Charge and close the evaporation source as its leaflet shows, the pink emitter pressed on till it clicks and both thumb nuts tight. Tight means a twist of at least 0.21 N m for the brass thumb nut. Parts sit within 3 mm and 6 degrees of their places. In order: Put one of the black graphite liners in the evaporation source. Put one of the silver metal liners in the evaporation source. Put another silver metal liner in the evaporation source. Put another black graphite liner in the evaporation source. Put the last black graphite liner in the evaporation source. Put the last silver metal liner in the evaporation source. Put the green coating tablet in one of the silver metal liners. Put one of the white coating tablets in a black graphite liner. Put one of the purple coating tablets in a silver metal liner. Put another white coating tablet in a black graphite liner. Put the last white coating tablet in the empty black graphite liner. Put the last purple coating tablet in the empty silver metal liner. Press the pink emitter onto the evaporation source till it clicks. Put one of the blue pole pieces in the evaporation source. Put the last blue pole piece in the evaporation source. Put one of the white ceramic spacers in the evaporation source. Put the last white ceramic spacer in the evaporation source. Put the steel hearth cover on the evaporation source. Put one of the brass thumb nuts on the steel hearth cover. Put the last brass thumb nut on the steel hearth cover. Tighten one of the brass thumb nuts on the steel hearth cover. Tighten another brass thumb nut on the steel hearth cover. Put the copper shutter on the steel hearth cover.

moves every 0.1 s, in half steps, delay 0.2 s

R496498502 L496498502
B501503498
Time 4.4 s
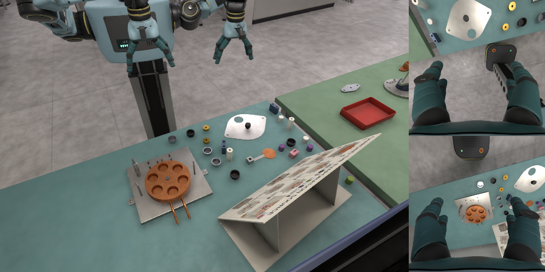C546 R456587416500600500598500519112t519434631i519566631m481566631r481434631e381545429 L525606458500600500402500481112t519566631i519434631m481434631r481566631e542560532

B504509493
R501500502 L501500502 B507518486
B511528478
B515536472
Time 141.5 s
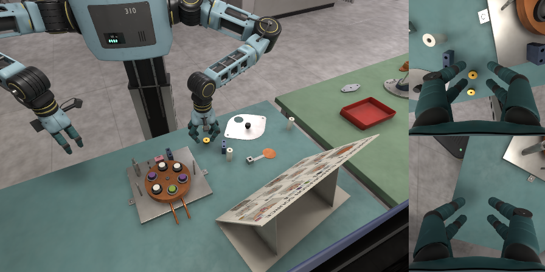C546 R389631372500600500575500433039t518473631i519527631m481528631r481473631e325554408 L503655400500600500400500495035t519525631i519474631m481475631r481526631e551581454

L570542527500522500500
L541530515
hold
L506506504
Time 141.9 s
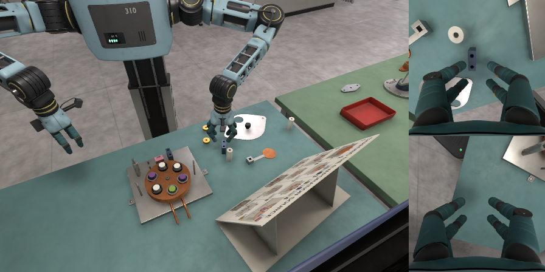C546 R390631372500600500575500433039t518473631i519527631m481528631r481473631e325554408 L514661404500600500400500507035t519525631i519474631m481475631r481526631e554577463

hold
hold
hold
hold
hold
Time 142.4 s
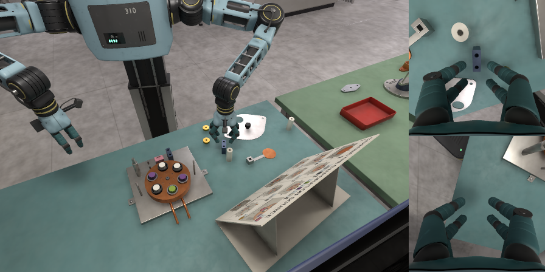C546 R389631372500600500575500433039t518473631i519527631m481528631r481473631e325554408 L515661404500600500400500507035t519525631i519474631m481475631r481526631e554577463

L496498502
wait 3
L499518503500498500500t500494500i500507500m500506500r500495500
L501536502t500488500i500513500m500512500r500488500
L502534504500496500500t500488500i500513500m500512500
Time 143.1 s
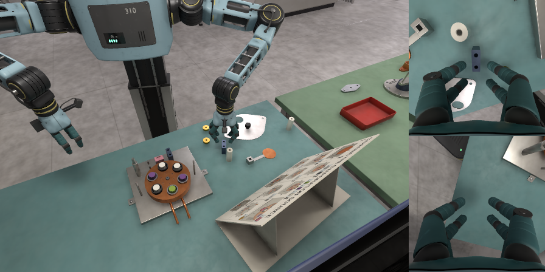C546 R389631372500600500575500433039t518473631i519527631m481528631r481473631e325554408 L515662404500600500400500507032t519524631i519475631m481476631r481525631e554577463

L502520504500498500500t500494500i500506500m500506500r500490500
Li500505500m500505500r500495500
Lt500495498i500507497m500506498r500496498
Lt500488495i500518492m500516493r500487494
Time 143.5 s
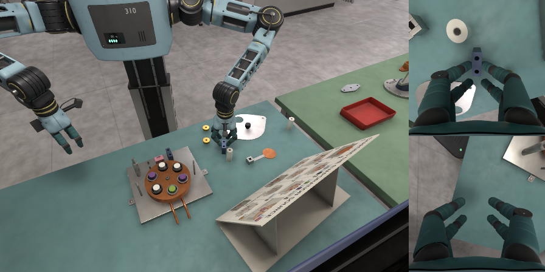C546 R389631372500600500575500433039t518473631i519527631m481528631r481473631e325554408 L515666405500600500400500506013t519514632i519485632m481486631r481514631e554579462

Lt500482491i500527486m500523487r500479488
Lt500483492i500525487m500518490r500483491
Lt500485493i500524488m500513492r500486493
hold
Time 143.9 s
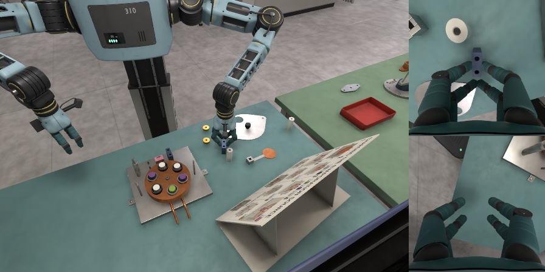C546 R389631372500600500575500433039t518473631i519527631m481528631r481473631e325554408 L515666405500600500400500506010t519513630i519486631m481496628r481506628e554579462

Lt500485493i500525487m500514492
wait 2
L491480500500498500500
L479460495500496500500
L448444486500492500500
L419440478500486500500
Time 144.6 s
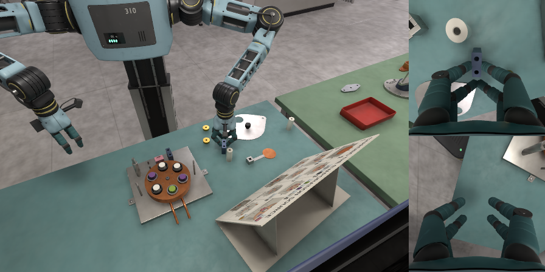C546 R390631372500600500575500433039t518473631i519527631m481528631r481473631e325554408 L514665405500600500400500505010t519513630i519486631m481496628r481506628e554578462

L392446472500482500500e477526429
L377454466500478500500
L372462464500476500500
L369466463500476500500
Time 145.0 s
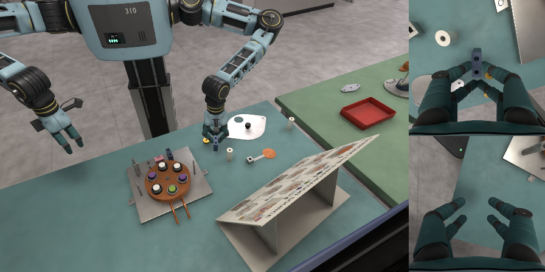C546 R389631372500600500575500433039t518473631i519527631m481528631r481473631e325553408 L502656401500600500400500498010t519513630i519486631m481496628r481506628e551582453

L367470464500476500500
L366470467498476501500
L366474467498476501500
L366478465498476501500
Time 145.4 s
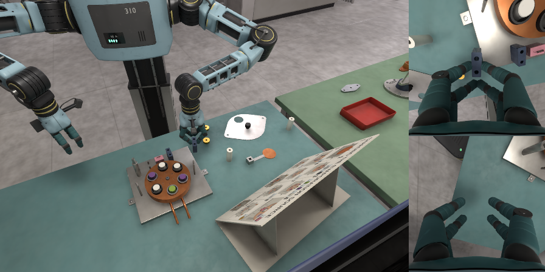C546 R389631372500600500575500433039t518473631i519527631m481528631r481473631e325553408 L481651394500600501401500484010t519513630i519486631m481496628r481506628e541589436

L366486465498476501500
L367498464498476501500
L378518468498478501500
L394536473498480501500
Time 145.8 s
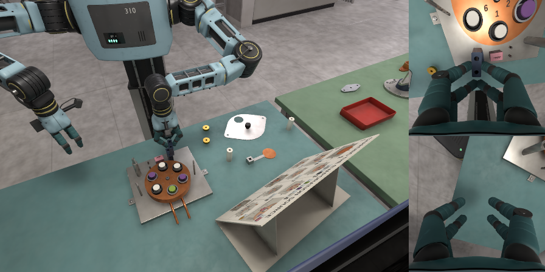C546 R389631372500600500575500433039t518473631i519527631m481528631r481473631e325553408 L456649387500600501405501469010t519512630i519486631m481496628r481506628e524594422

L424548483498484501500
L454550490498488501500
L480538497
hold
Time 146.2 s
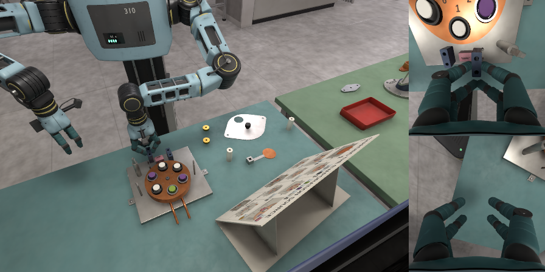C546 R389631372500600500575500433039t518473631i519527631m481528631r481473631e325553408 L442654384501600501408501460010t519512630i519486631m481496628r481506628e510598416

L501508502496498502500
hold
hold
hold
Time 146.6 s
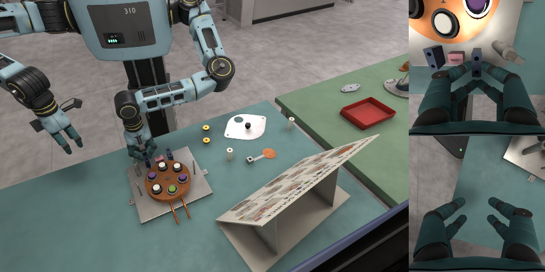C546 R389631372500600500575500433039t518473631i519527631m481528631r481473631e325553408 L441658383500600500409500458010t519512630i519486631m481496628r481506628e510599417

L502500504499500498500
L504502503498500496500
L504506503497500495500
L504508503
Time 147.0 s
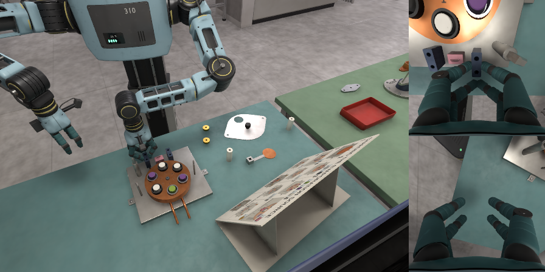C546 R389631372500600500575500433039t518473631i519527631m481528631r481473631e325553408 L441659383501600500409501458010t519512630i519486631m481496628r481506628e509599417

L502510504
L501512502
L501512502
L501512502
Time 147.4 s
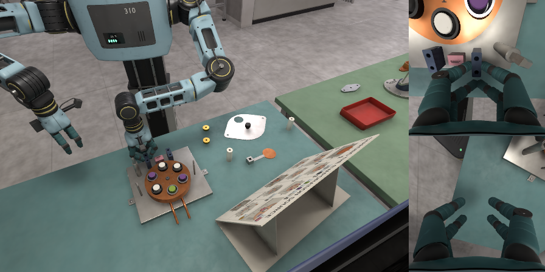C546 R389631372500600500575500433039t518473631i519527631m481528631r481473631e325553408 L441660383502600499409502458010t519512630i519486631m481496628r481506628e509600417

L502512504
L502512504
L501510502
hold
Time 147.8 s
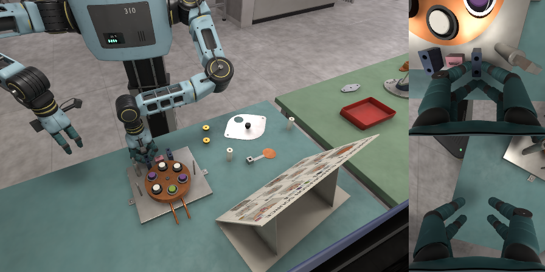C546 R389631372500600500575500433039t518473631i519527631m481528631r481473631e325553408 L441663383502600499409502458010t519512630i519486631m481496628r481506628e509601417

hold
Lt500485494i500526486r500485492
hold
L501498502
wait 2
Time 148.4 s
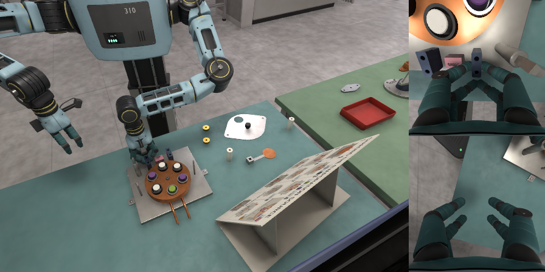C546 R389631372500600500575500433039t518473631i519527631m481528631r481473631e325553408 L441663383503600499409502458010t519513631i519487631m481495628r481506628e508601417

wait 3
Lt500490496i500518492m500510495r500490495
L502498504t500498499i500504498m500502499r500498499
Lt500502500i500498500m500498500r500502500
L502494504t500503500i500497500m500497500r500503500
L504472503500502500500t500506500i500494500m500492501r500507501
L511444503500504500500t500507500i500494500m500489502r500509502
L536420504500514500500t500504500i500496500m500489502r500509502
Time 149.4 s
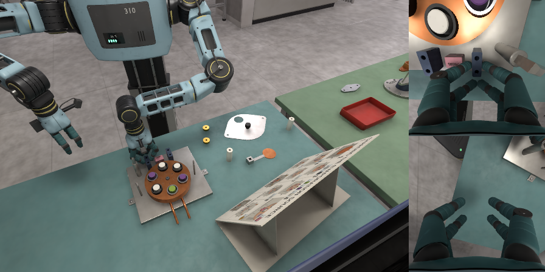C546 R389631372500600500575500433039t518473631i519527631m481528631r481473631e325553408 L441662383503600499409502458018t519517631i519483631m481491628r481510628e509600417

L564412508500524500500m500492502r500507502
L598426511502536499500r500505501
L619444513503544501500m500497501r500503501
L633468515504550500500
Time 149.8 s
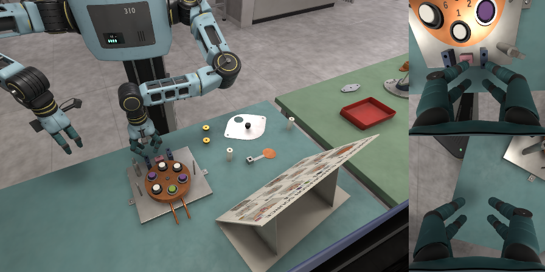C546 R389631372500600500575500433039t518473631i519527631m481528631r481473631e325553408 L450649384502600498405501468026t519521631i519479631m481481631r481519631e518594418

L640484514503552501500
L641496516502552499500
L643504517502552499500
L641510518502552499500
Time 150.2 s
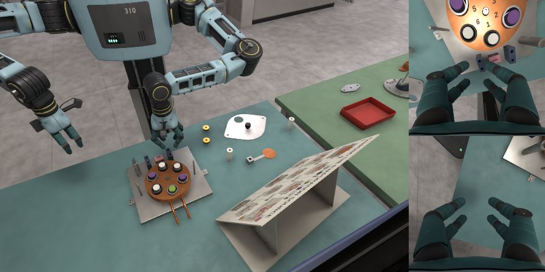C546 R389631372500600500575500433039t518473631i519527631m481528631r481473631e325553408 L471645386501600498400501496026t519521631i519479631m481479631r481521631e535588428

L641514516502552499500
L641514516502552499500
L641516516502552499500
L640520514502552499500
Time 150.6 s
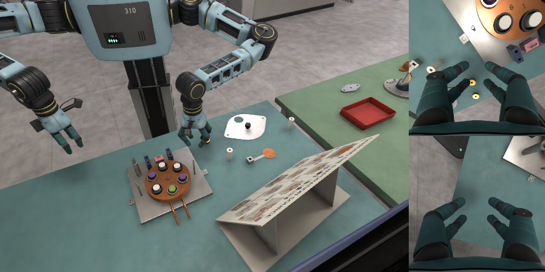C546 R389631372500600500575500433039t518473631i519527631m481528631r481473631e325553408 L494647388500600499403501525026t519521631i519479631m481479631r481521631e547582443

L633526515502548499500
L610534513502538499500
L581538510500528500500
L547530508
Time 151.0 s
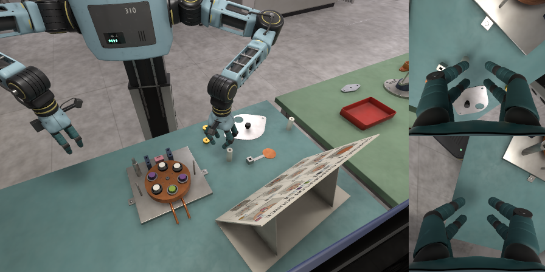C546 R389631373500600500575500433039t518473631i519527631m481528631r481473631e325553408 L517652390500600500414500552026t519521631i519479631m481479631r481521631e552578455

L522516504
hold
hold
hold
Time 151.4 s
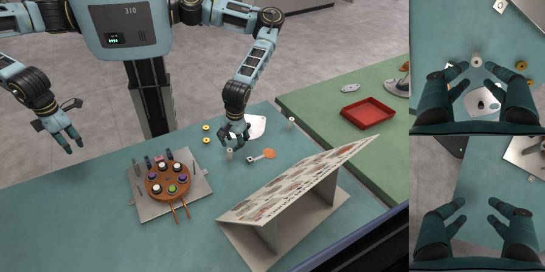C546 R389631372500600500575500433039t518473631i519527631m481528631r481473631e325553408 L522655391500600500417500556026t519521631i519479631m481479631r481521631e553577457

L499502503t500506500i500494500m500494500r500506500
L501508502502502499500t500508500i500492500m500492500r500508500
L501530502m500493500
L498550501r500504500
L498546501
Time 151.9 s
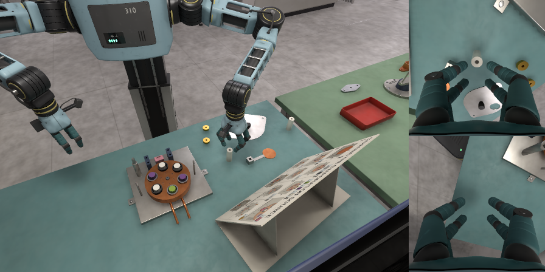C546 R389631372500600500575500433039t518473631i519527631m481528631r481473631e325553408 L522656391500600500417500556037t519527631i519473631m481474631r481526631e553578457

L498528501
hold
hold
hold
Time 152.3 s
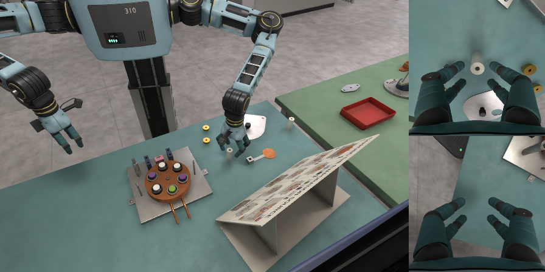C546 R389631372500600500575500433039t518473631i519527631m481528631r481473631e325553408 L522663391500600501418500557042t519529631i519471631m481471631r481528631e552580455

hold
L499498503498498501500t500489500i500513500m500512500r500488500
Lt500488500
Lt500488500i500513500m500512500r500488500
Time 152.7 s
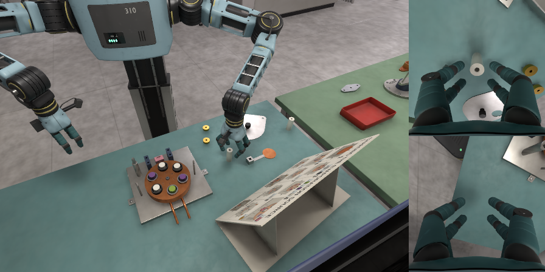C546 R389631372500600500575500433039t518473631i519527631m481528631r481473631e325553408 L522663391500600501417500556037t519526631i519473632m481474631r481526631e552580455

L499500503497500499500t500497499i500505498m500505498r500495498
Lt500495498i500510496m500509497r500491497
L498500501t500491496i500516493m500514494r500486494
Lt500490497i500516494m500513495r500487495
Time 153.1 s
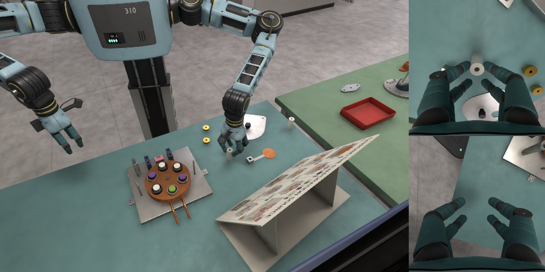C546 R389631372500600500575500433039t518473631i519527631m481528631r481473631e325553408 L522663391500600499417500556018t519518631i519483631m481485630r481515630e552580456

Lt500490496
Lt500490497i500515494
Lm500505498r500495498
L496488502
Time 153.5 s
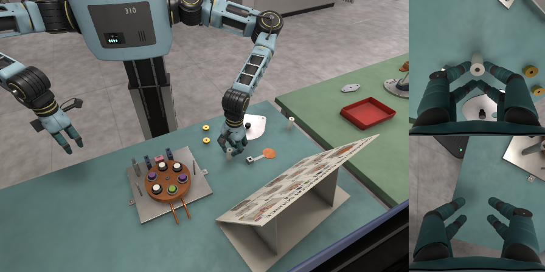C546 R389631372500600500575500433039t518473631i519527631m481528631r481473631e325553408 L522663391500600499417501556016t518517630i519484631m481494627r481506627e552580456

L493470499500502500500
L480448492500504500500
L460430480500508500500
L441422467500510500500
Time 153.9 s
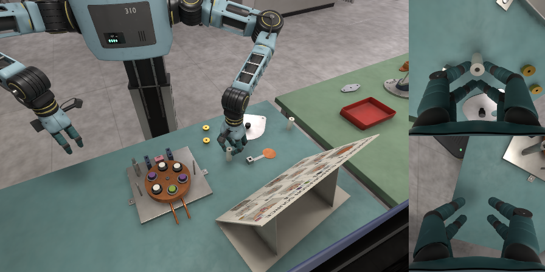C546 R390631372500600500575500433039t518473631i519527631m481528631r481473631e325553408 L521660390500600499418501557016t518516630i519484631m481494627r481506627e552579456

L424420456502512499500
L414424450502512499500
L408428448502514499500e465502419
L407434449500514500500
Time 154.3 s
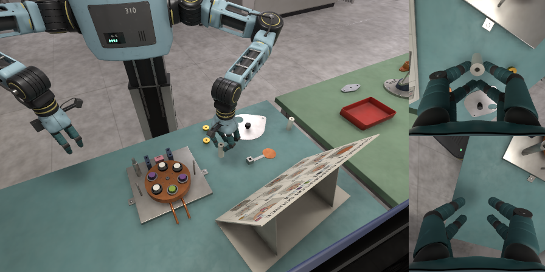C546 R389631372500600500575500433039t518473631i519527631m481528631r481473631e325553408 L508646383500600500422500562016t518516630i519484631m481494627r481506627e550580448

L409442450500514500500
L420458458501512502500
L438480467500510500500
L458496479
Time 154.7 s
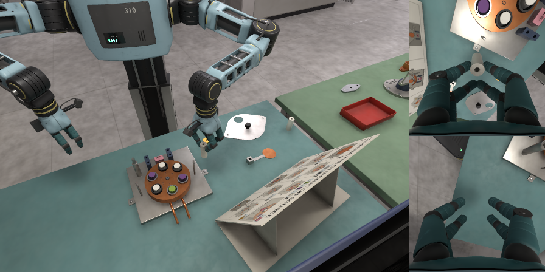C546 R389631372500600500575500433039t518473631i519527631m481528631r481473631e325553408 L494638374500600500427500568016t518516630i519484631m481494627r481506627e543580435

hold
L492502497
hold
hold
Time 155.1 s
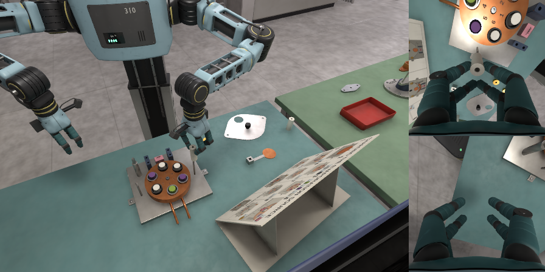C546 R389631372500600500575500433039t518473631i519527631m481528631r481473631e325553408 L491638372501600500428500569016t518516630i519484631m481494627r481506627e540581431

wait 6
L498502501501500502500
L498506501
L498512501
L498520501499500503500
